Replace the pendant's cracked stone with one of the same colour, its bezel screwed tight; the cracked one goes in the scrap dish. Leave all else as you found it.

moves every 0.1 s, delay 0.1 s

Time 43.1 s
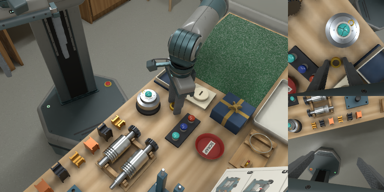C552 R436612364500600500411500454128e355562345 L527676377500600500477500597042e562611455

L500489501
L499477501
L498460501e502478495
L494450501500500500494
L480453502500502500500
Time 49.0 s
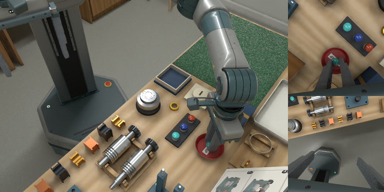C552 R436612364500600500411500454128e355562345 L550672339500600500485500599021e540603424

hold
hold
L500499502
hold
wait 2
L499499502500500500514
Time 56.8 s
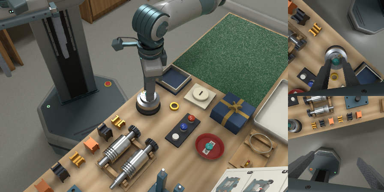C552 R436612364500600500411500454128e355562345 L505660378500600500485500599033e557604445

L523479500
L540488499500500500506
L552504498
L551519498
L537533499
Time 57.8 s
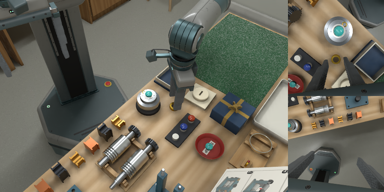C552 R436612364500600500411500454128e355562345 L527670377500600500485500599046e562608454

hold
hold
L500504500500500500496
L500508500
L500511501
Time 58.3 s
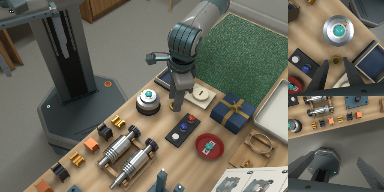C552 R436612364500600500411500454128e355562345 L527672377500600500485500599042e562609455

L499509501
L499505501
hold
hold
L499499501500500500460
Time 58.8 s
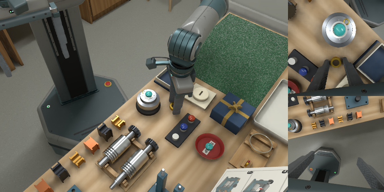C552 R436612364500600500411500454128e355562345 L527675377500600500485500599042e562611455

L499499501500500500460
L500499501500500500466
hold
L500499500
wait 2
L499499501
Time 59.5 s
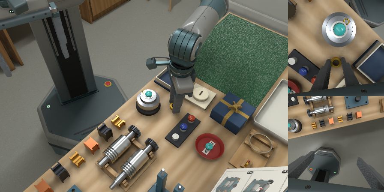C552 R436612364500600500411500454128e355562345 L527675377500600500485500599031e562611455

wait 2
L500494501
L500489500
L500485500
L500487500
L499491500
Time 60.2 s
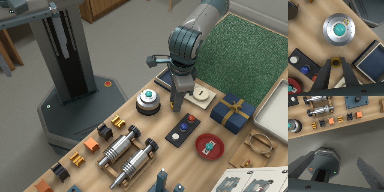C552 R436612364500600500411500454128e355562345 L527673376500600500485500599031e562610455

hold
hold
hold
L499490502500499500500
L499479502500497500500
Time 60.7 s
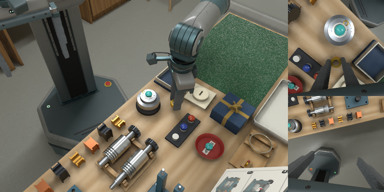C552 R436612364500600500411500454128e355562345 L527671376500600500485500599031e562609454

L496463502499494500500
L489456502500492500500e500477493
L473462503500490500500
L457475503501489500500
L450488503501490500500
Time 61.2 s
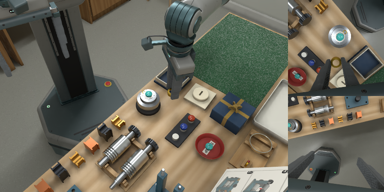C552 R436612364500600500411500454128e355562345 L522656377500600499475501597031e562602453

L452496503500491500500
L464502503500494500500
L477506503500496501500
L489506502
hold
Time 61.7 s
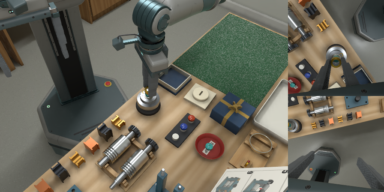C552 R436612364500600500411500454128e355562345 L505656378500600500464500593031e557602444

hold
hold
L500503501
L500507501
L500509501
L500508500500504500500
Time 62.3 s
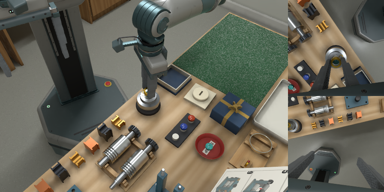C552 R436612364500600500411500454128e355562345 L505658378500600500464500593031e557604445

L500505500500523500500
L500502501500545500500
L500501501499561500500
L500500501499567500500
L500500501499568500500
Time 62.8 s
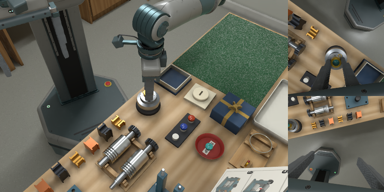C552 R436612364500600500411500454128e355562345 L505660378500600500507500600031e557604445

L500500501499568500500
L500500501499568500500
L500500501499569500500e500494499
L500500501500569500500
L500500501500568500500
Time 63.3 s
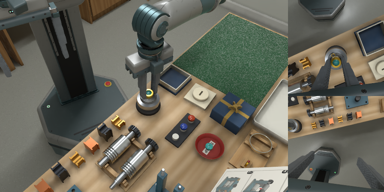C552 R436612364500600500411500454128e355562345 L504660379500600500590500545031e557602445

L500500501500568500500
L500500501500568500500
L500500501500568500500
L501500501500568500500
L501500501500568500500
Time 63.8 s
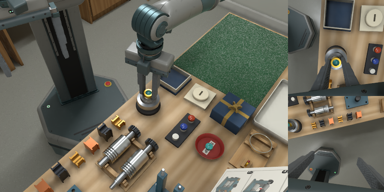C552 R436612364500600500411500454128e355562345 L505660379500600500583500445031e557600445

L500500502500568500500
L500501501500567500500
L500501501500567500500e500495499
L500501501500568500500
L500501501500568500500
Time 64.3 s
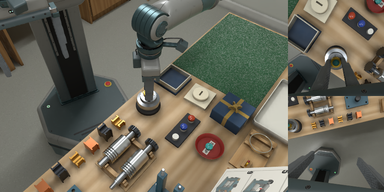C552 R436612364500600500411500454128e355562345 L505660379500600500495500400031e558599445

L501501501500568500500
L501500501500568500500
L500500501500568500500
L500500501500568500500
L500500500500568500500
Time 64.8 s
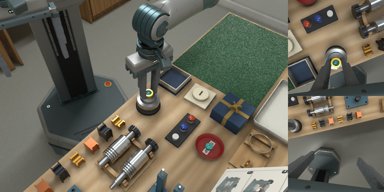C552 R436612364500600500411500454128e355562345 L505660378500600500411500454031e558598445

L500500500500564500500
L500500501499545500500
hold
hold
L500500501500501500500
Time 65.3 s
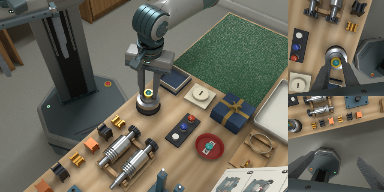C552 R436612364500600500411500454128e355562345 L505660378500600500405500531031e558597445

hold
hold
L500500501500500500514
L500500501500500500509
hold
hold
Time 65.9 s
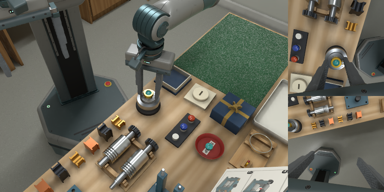C552 R436612364500600500411500454128e355562345 L505660378500600500406500533040e558597445

hold
hold
L499499500500477500500
L499499500500454500500e499499498
L499499501500437500500
L500499501500433500500
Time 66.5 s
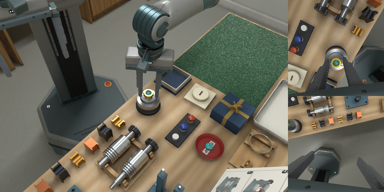C552 R436612364500600500411500454128e355562345 L505660378500600500400500501040e558597445

L500499502500433500500
L500499501501433500500
L499499501501433500500
L499499501500432500500
L499499501500432500500
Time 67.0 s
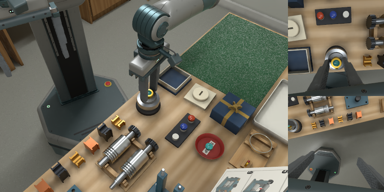C552 R436612364500600500411500454128e355562345 L506660379500600501448500414040e558598445

L500499501500432500500
L500499501500432500500
L499499501500432500500e499501499
L499498501500433500500
L499498500500433500500
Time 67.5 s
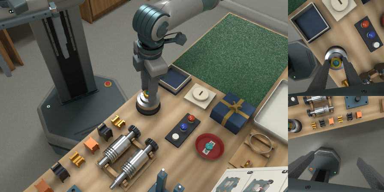C552 R436612364500600500411500454128e355562345 L505660379499600500539501408040e558600445

L499499501500433499500
L500499501500432499500
L500499501500432500500
L500499501500432500500
L500499501500432500500
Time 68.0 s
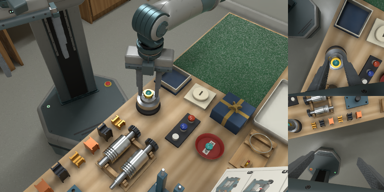C552 R436612364500600500411500454128e355562345 L505660379500600500599500486040e558601445

L499499500500433500500
L499499500500433500500e499502499
L499499501500433500500
L499499501500432499500
L499499501500436500500
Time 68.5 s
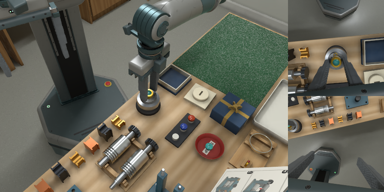C552 R436612364500600500411500454128e355562345 L504660378499600500562501578040e557602445

L499499501500455500500
L500498501
hold
L500499501500499500460
hold
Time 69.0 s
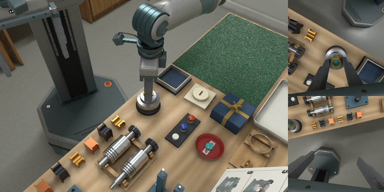C552 R436612364500600500411500454128e355562345 L505659378500600500507500600040e557604445

hold
hold
L500499501500504500500
L500499501500523500500
L499499501500545500500
L499499501500561499500
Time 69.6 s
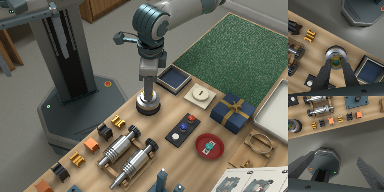C552 R436612364500600500411500454128e355562345 L505659378499600500515500599031e557604445

L499500501500566500500
L499499501500567500500
L500499502500568500500
L500499502500568500500
L500499502500568500500e501494500
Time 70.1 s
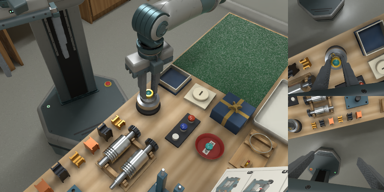C552 R436612364500600500411500454128e355562345 L504659379500600500590500543031e557602445

L500499502500567500500e501494500
L500499502500568500500e500495499
L500499502500568500500e500496499
L500499501500568500500
L500499501500567500500
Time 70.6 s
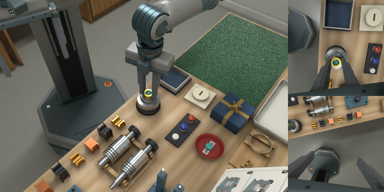C552 R436612364500600500411500454128e355562345 L505659379500600500583500444031e558600445

L500499501500567500500
L500499501500568500500
L500499501500568500500
L500499501500568500500
L500499501500567500500
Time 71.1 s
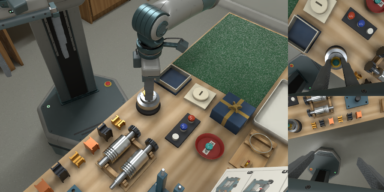C552 R436612364500600500411500454128e355562345 L505659379500600500504500400031e558599445

L500499501500567500500
L500499501500568500500e500495500
L500499501500568500500
L500499501500568500500
L500499501500568500500
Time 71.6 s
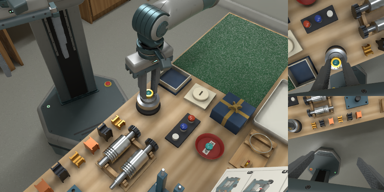C552 R436612364500600500411500454128e355561345 L505660378500600501411500455031e558597445

L500499501500564500500
L500499501499544500500
L500499501499522500500
L500499501500507500500
hold
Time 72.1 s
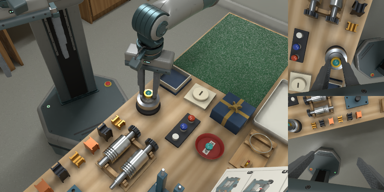C552 R436612364500600500411500454128e355561344 L505660378500600500405500532031e558597445

hold
L500499501500500500514
L500499501500500500509
hold
hold
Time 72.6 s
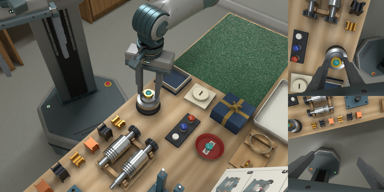C552 R436612364500600500411500454128e355561344 L505660378500600500406500534045e558597445

hold
hold
L499499501500477500500
L499499501500454500500
L499499501500437500500
L499499501500433500500
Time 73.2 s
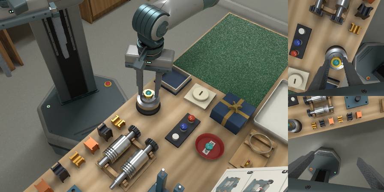C552 R436612364500600500411500454128e355561344 L505660378500600500402500520040e558597445

L499499501500432500500e499501498
L499499501500432500500
L499499501500432500500
L499498501500433500500
L499499501500433500500
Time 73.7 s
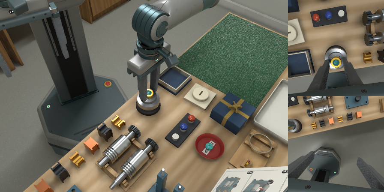C552 R436612364500600500411500454128e355562345 L505659379500600500440500420040e558598445

L500500501500433500500
L500500501500432500500
L500500501500432500500
L499499501500432500500
L499499501500432500500e499501499
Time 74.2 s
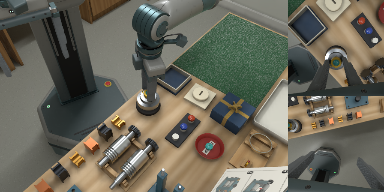C552 R436612364500600500411500454128e355562345 L505660379499600500538501408040e558600445

L499499501500433500500
L500499501500433500500
L500500501500433500500
L500499500500432499500
L499499500500432499500
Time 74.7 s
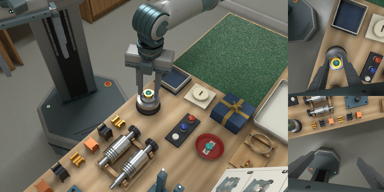C552 R436612364500600500411500454128e355562345 L504660379499600500599501486040e558601445

L499498500500432500500
L499499501500432500500
L500499502500436500500
L499500501500456500500
L499499501500478500500
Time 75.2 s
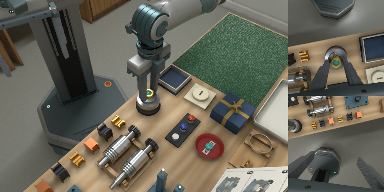C552 R436612364500600500411500454128e355562345 L504660378500600500563500578040e557603445

hold
L500499501500499500460
hold
hold
hold
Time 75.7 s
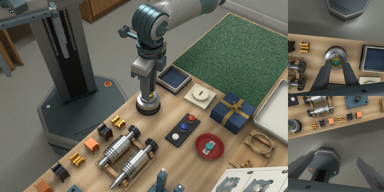C552 R436612364500600500411500454128e355562345 L504660378500600500546500589031e557604445

L500499501500504500500e500496499
L500499501500523500500
L500499500500545500500
L500499500500560500500
L500499500499566500500
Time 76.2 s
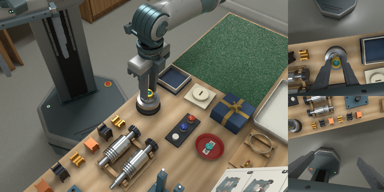C552 R436612364500600500411500454128e355562345 L504660379499600500573500568031e557602445

L499499500499568500500
L499499500499568500500
L499499500499568500500
L499499500499568500500
L499499500499568500500
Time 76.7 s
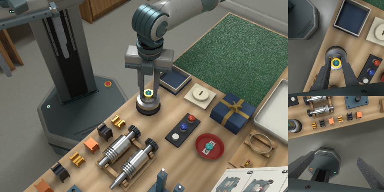C552 R436612364500600500411500454128e355562345 L505660379500600500596500472031e557601445

L499499500500568500500
L499499500500567500500
L498499500500567500500
L498499500500568501500e500495499
L498499501500568501500
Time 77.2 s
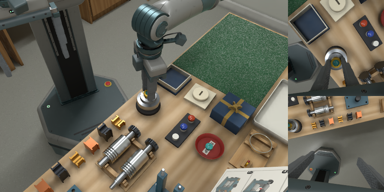C552 R436612364500600500411500454128e355562345 L505660379500600500525500403031e558600445

L498499501500568501500
L498499501500568500500
L498499501500568500500
L498499501500568500500
L498499501500568501500
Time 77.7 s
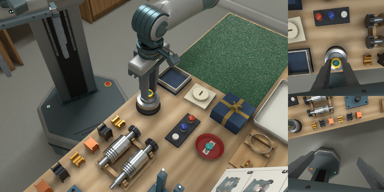C552 R436612364500600500411500454128e355562345 L506660378500600500429500429031e558598445

L498499501500568500500
L498499501500567500500
L499499501500564500500
L499499502500545501500
hold
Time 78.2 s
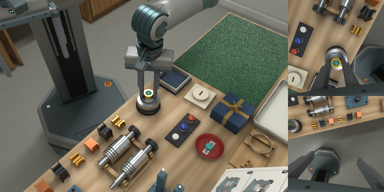C552 R436612364500600500411500454128e355562345 L505660378500600500403500522031e558597445

hold
hold
hold
L499499502500500500514
L499499502500500500509
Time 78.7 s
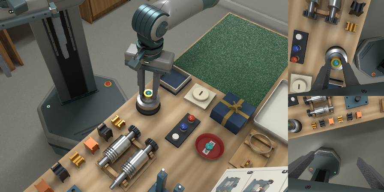C552 R436612364500600500411500454128e355562345 L505660378500600500406500533032e558597445

hold
hold
hold
hold
L499499500500478500500e499498498
L499499501500456500500e499498498
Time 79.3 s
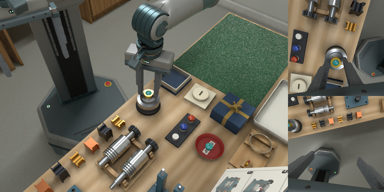C552 R436612364500600500411500454128e355562345 L505660378500600500406500533040e558597445

L500499501500439500500
L500499501500435500500
L500498501500435500500
L499499501500435500500
L499499501500435500500
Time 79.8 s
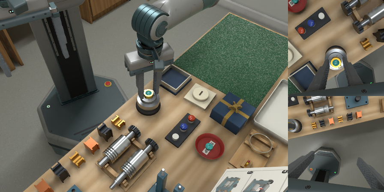C552 R436612364500600500411500454128e355562345 L505660378500600500411500454040e558597445

L499499501500434500500
L500499501500434500500
L500499501500435500500
L500499501500435500500
L500499501500435500500e499501499
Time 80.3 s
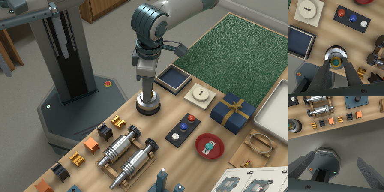C552 R436612364500600500411500454128e355562345 L505660379500600500492500400040e558599445

L500499500500435500500
L500499500500435500500
L499499501500434500500
L499499501499434500500
L499499501499434500500
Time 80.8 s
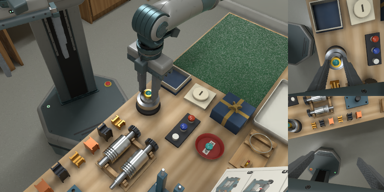C552 R436612364500600500411500454128e355562345 L505660379500600501579501439040e557600444

L500499501500435500500
L500499501500435500500
L500499501500435500500e499501499
L499499501500435500500
L499499501500435500500
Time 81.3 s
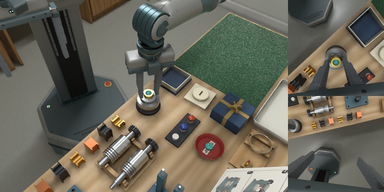C552 R436612364500600500411500454128e355562345 L504660379499600500597501525040e557602445

L499499501501435500500
L500500501501438500500
L500500501500457500500
L500499501500478499500
hold
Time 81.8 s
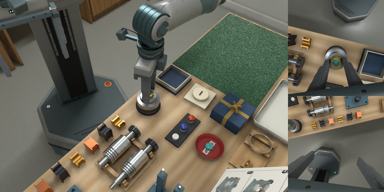C552 R436612364500600500411500454128e355562345 L504660378499600500529500596040e557603445

L499499501500499500460
hold
hold
hold
L500499501500504500500
L499499501500523500500
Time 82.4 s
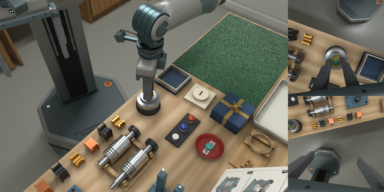C552 R436612364500600500411500454128e355561345 L504660378500600500523500597031e557603445

L499499501500545500500
L499499501500561500500
L499499501500566500500
L499499501500567500500
L499499501500567500500
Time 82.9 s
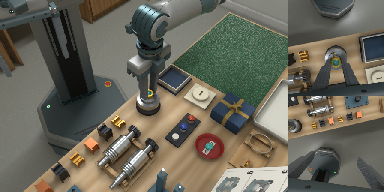C552 R436612364500600500411500454128e355562345 L504660379500600500577500564031e557602444

L499499501500568501500
L499499501500568501500e501494500
L499499501500568501500
L499499501500568500500
L499499501500568500500
